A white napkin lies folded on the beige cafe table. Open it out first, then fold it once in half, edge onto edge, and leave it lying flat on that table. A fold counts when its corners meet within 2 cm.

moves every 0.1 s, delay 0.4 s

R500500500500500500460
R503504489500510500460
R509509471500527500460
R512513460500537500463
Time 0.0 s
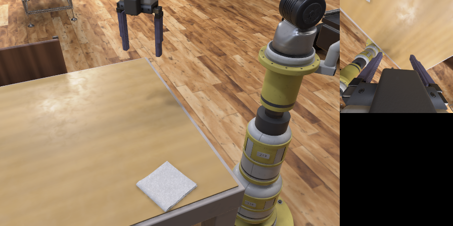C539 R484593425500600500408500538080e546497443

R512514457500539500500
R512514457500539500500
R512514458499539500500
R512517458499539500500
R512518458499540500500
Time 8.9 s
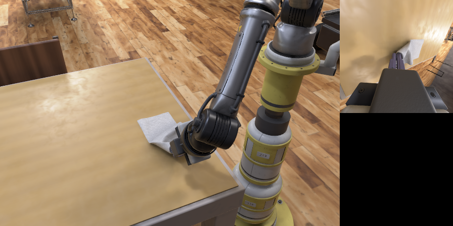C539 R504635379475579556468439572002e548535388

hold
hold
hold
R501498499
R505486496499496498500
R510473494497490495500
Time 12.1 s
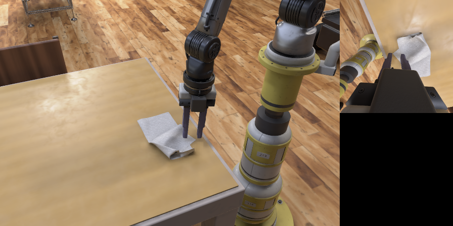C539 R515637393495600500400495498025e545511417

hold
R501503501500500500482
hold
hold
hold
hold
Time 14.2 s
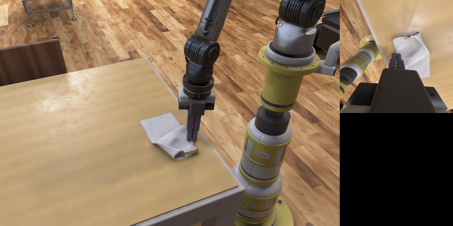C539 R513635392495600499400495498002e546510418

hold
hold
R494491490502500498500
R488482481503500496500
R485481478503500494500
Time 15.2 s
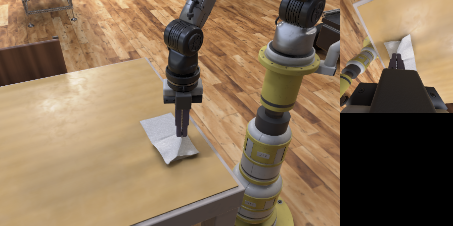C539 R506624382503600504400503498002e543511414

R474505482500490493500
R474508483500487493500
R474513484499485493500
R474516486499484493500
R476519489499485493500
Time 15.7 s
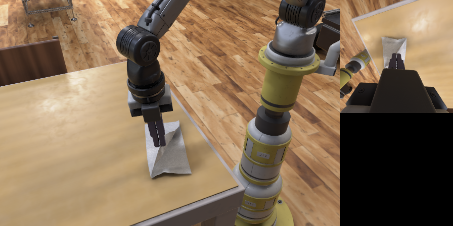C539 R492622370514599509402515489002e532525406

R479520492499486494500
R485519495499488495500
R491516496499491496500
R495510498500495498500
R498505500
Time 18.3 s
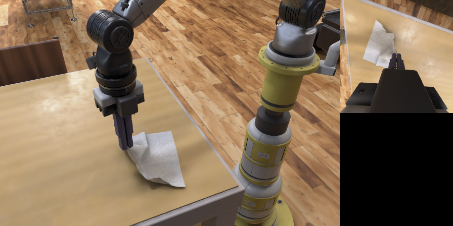C539 R478614363500600501417501445002e531526406

R481520493500496500500
R484522492500496500500
R487524492501495499500
R489525493501495499500
R492522495500496500500
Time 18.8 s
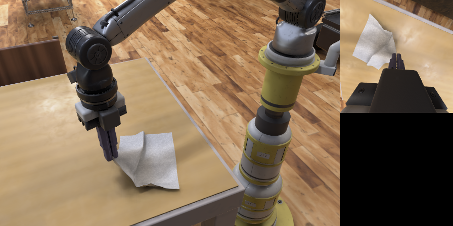C539 R469621360501600501420502440002e524539403

R494517497500498500500
R496509497500499500500
R499505499
hold
hold
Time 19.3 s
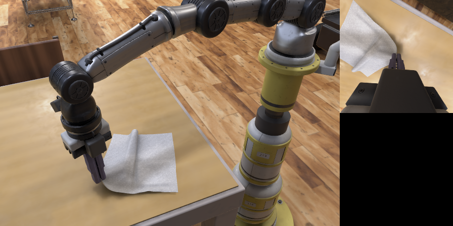C539 R463633357503600502425504434002e518560399

hold
R500500500500500500540
R500500500500500500540
R500500500500500500540
R500500500500500500532
hold
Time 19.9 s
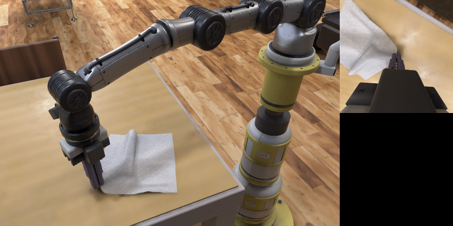C539 R462636356503600502426504433002e517566399

hold
R501490504500501500500
R504473512500505500500
R508464521500510501500
R513472532500517501500
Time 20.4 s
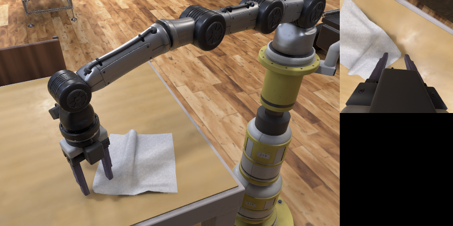C539 R462636356503600502426504433048e517566399

R516481539499523501500
R519489545499526501500
R521495549500527501500e514453528
R519501546500525501500e511464525
R516504538500521500500e508476520
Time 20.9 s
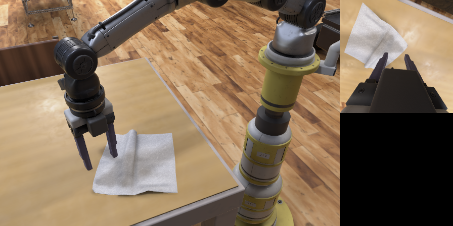C539 R466623367502600501414502450048e522535408

R511504524500513499500
R504502510
R501501502501500500500
hold
hold
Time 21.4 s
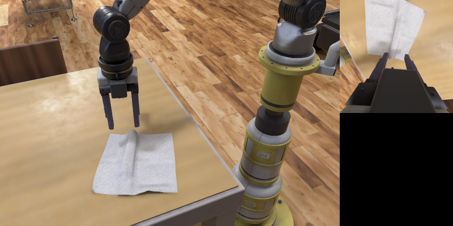C539 R475622389500600499401500490048e527519420

hold
R500516500
R500531500
R501533500
R500526500
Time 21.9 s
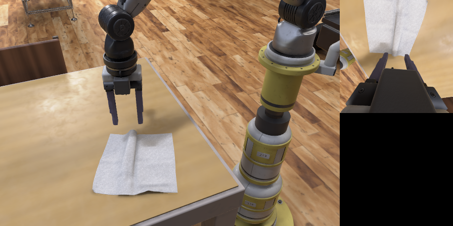C539 R476622392500600500400500494048e528518421

R500520500
R500514500
R500508500
hold
hold
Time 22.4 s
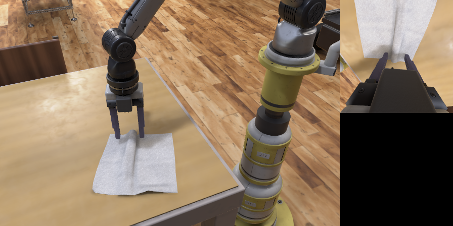C539 R476636392500600500400500494048e523526418

R500500500
hold
hold
hold
R500500500500500500528
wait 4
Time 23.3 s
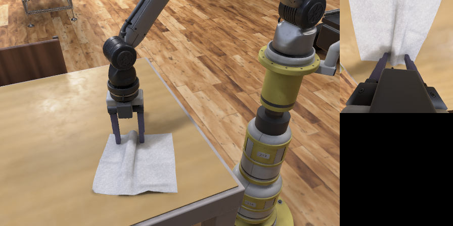C539 R475638392500600500400500494048e523527418

hold
R496480495
R490461489500501500500
R480459480500503500500
R472469473500504500500
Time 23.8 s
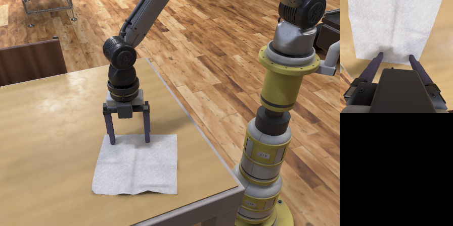C539 R475638392500600500400500494076e523527418

R470486471500504500500
R473500473500503500500
R483505483500502500500
R493503493
hold
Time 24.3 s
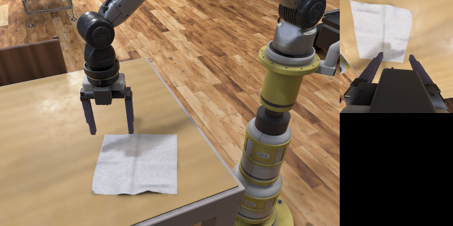C539 R466622381500600500400500498076e523526416

hold
hold
R500515500500500499460
R499530500500500499460
R499533500500500499460
R499525500500500499472
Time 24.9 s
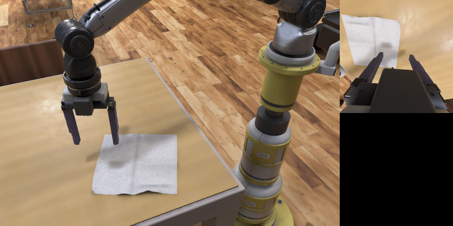C539 R460623375500600500400500501076e518537411

R500519500
R500514500
R500507500
R500502500
hold
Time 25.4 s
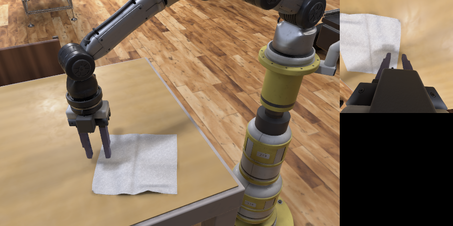C539 R459636375502600500400502501025e515546410

hold
R500502500500500500482
hold
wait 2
R500503501500500500497
hold
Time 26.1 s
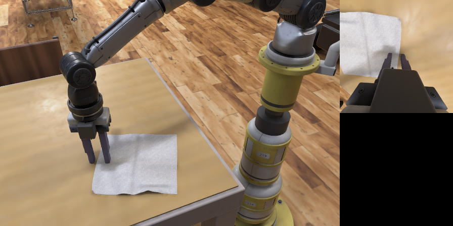C539 R459638375502600500400502501011e515547410

R501503501500500500505
hold
hold
hold
hold
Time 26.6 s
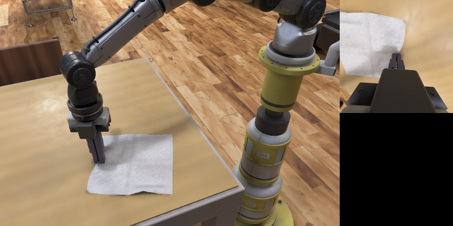C539 R459638375502600500400502501002e515547410

hold
hold
hold
R501503501500499500495
hold
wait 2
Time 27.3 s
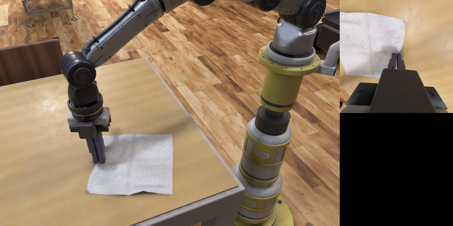C539 R459638375502600500400502501004e515547410

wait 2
R507489500501500504500
R513475500501500509500
R517468499500500511500
R522472501500500510500
R525476500500500510500
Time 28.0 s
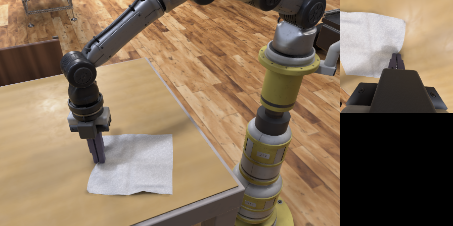C539 R460637375499600500400499500002e517543410

R528480499501500510500
R531487500501500510500
R533493500500500510500
R533501500500501509500
R532507500500501510500
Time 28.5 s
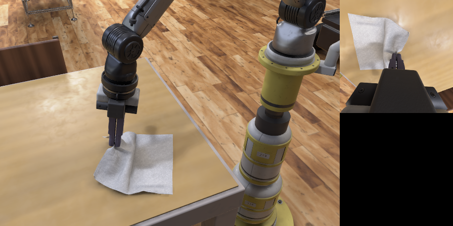C539 R471623375481598500402481500002e530523411

R530513500500500510500
R528517499500500510500
R525521499500500510500
R521523499500500509500
R514520500500501508500
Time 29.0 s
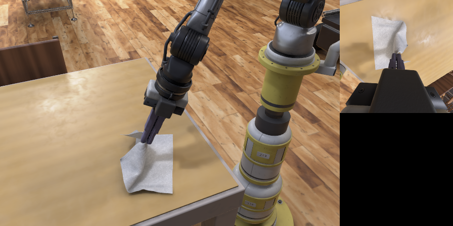C539 R489623375462592500408462500002e546511411

R507515500500501506500
R503510500500500503500
R501504500
R501501500
hold
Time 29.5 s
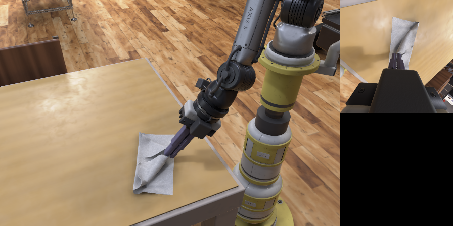C539 R500635375447584500416447500002e556520406

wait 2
R499500500500500500517
hold
R500500500
hold
R502492500499502499500
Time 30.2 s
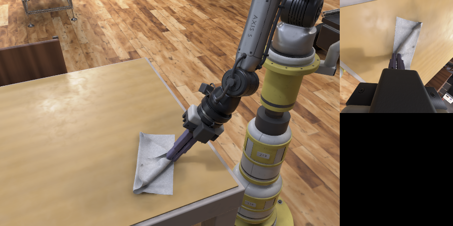C539 R501636375446584500416446500002e556521406

R505476498498505497500
R501470496497510493500
R493477496496517489500
R487485495494521486500
R483489494493523484500
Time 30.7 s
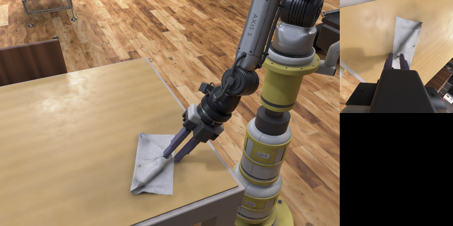C539 R501635375446584501416446501019e556519406

R479492493492525483500
R479498493492526482500
R479503493492525482500
R483504493493522485500
R488503495494517489500
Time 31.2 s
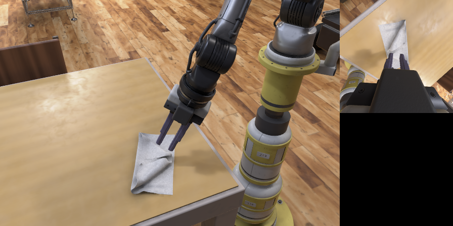C539 R497623373467594506412467534019e550512408

R493502497497509494500
R496502499499503498500
hold
hold
hold
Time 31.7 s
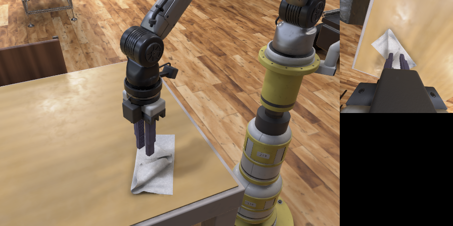C539 R486623369499600500431499572019e533522408

R499513502
R497526505500501500500
R497528505
R498521502500501500500
R499515501
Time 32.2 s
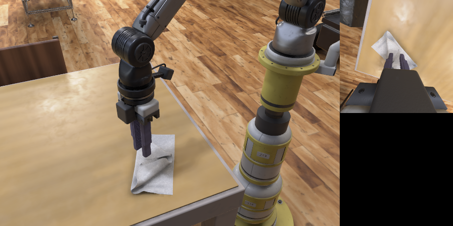C539 R485626369500600500431500573019e533523408

R500510500
R500506500
R500503500
R500501500
hold
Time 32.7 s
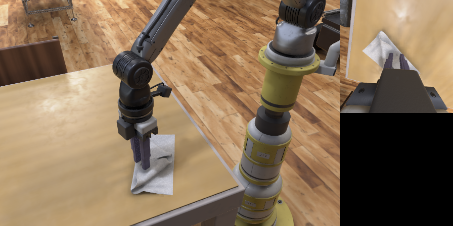C539 R484637370500600500432500574019e529529406

hold
R500500500500500500491
R500500500500500500491
R500500500500500500493
R500500500500500500495
hold
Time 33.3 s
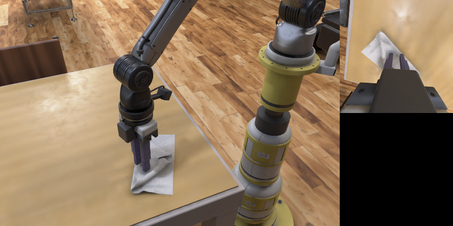C539 R485638370500600500432500574015e529530406

hold
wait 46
R504490496503500504500
R507479492507500507500
R510477488509500507500
R512480486508499507500
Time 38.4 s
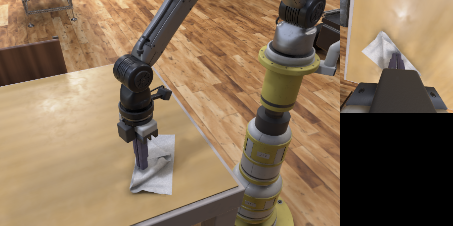C539 R485638370500600500432500574002e529530406

R514487484508499508500
R516493482508500508500
R516501481508500507500
R515508482508500507500
R514515485508500507500
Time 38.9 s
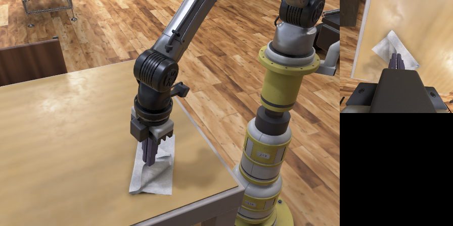C539 R491627364486598514433480572002e540525399

R512518487507499507500
R508517491506499506500
R504513494505500504500
R502508497503500502500
R501504499
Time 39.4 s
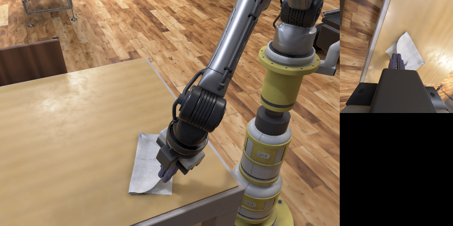C539 R498631355474593528437462568002e546531390

hold
hold
hold
R500500500500500500517
hold
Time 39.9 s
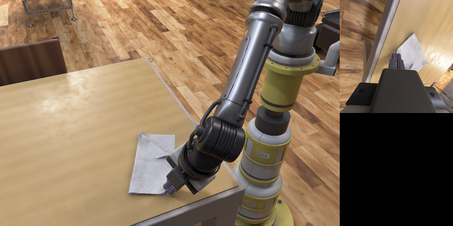C539 R500636353469589533439455565002e549538384

hold
hold
R501492500499502500500
R502476501498507500500
R499469505495516500500
R495478512491526500500
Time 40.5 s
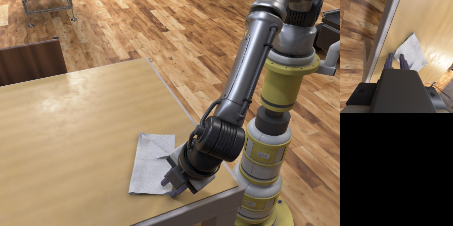C539 R500636353469589533439455565019e549538384

R491486517489532500500
R489489519489534500500
R489492519489534501500
R488494520489534501500
R488497520488534500500
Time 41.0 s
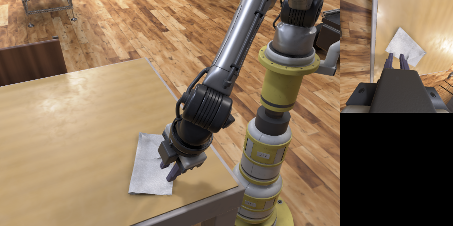C539 R498625358481593531467464587019e546529391

R488499521488534500500
R487501521489534500500
R487503521489533500500
R489504518490530501500
R492503514492524501500
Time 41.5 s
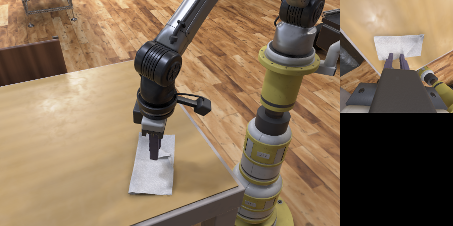C539 R491622369496599516530486594019e538523403

R495502509495515500500
R497501504498506500500
R499500502
hold
R500500500
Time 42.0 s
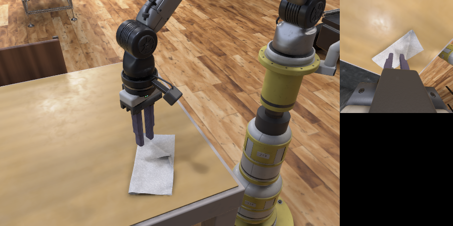C539 R486624377500600500572500569019e534519413

hold
hold
R500515500500496500514e493505495
R499529500501492499500
R500530500501493499500
R500523499500496500500
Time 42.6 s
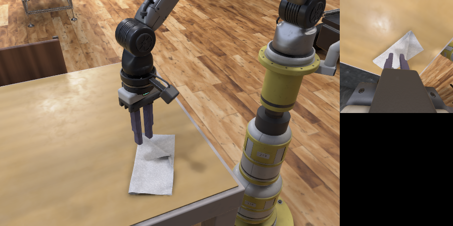C539 R486624378500600500573500569019e534519414

R500517500500498500500
R500513500
R500507500
hold
hold
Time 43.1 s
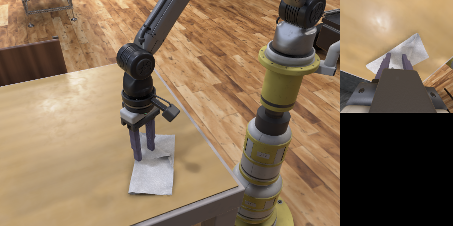C539 R486636378501600501566498575033e529525410

R501502501501500499490
hold
R501502501500500500500
hold
hold
hold
